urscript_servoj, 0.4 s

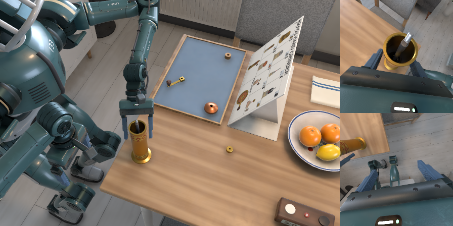R joints 107 60 -78 123 -68 107 -112, 341 -230 1020, 0 0 -100, 0 -100 0, 110. L joints 91 39 -101 120 71 -38 22, 423 -13 882, 26 -64 -72, -93 -38 0, 72. Torso joints 304. Base. Camera 727 -552 1843, -20 56 -81, 94 33 0
servoj([1.8687, 1.0392, -1.3675, 2.1469, -1.1799, 1.8637, -1.9597]) # right
rq_move(0) # right
servoj([1.5936, 0.6876, -1.7636, 2.0987, 1.2315, -0.6685, 0.3762]) # left
rq_move(89) # left
set_torso([0.304])
set_base([0.000, 0.000, 0.0000])

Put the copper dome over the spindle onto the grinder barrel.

servoj([1.8652, 1.0407, -1.3687, 2.1495, -1.1837, 1.8607, -1.9600]) # right
servoj([1.6971, 0.8494, -1.7348, 2.1988, 1.4230, -0.7268, 0.2545]) # left
set_torso([0.306])
set_base([0.000, 0.000, -0.0001])
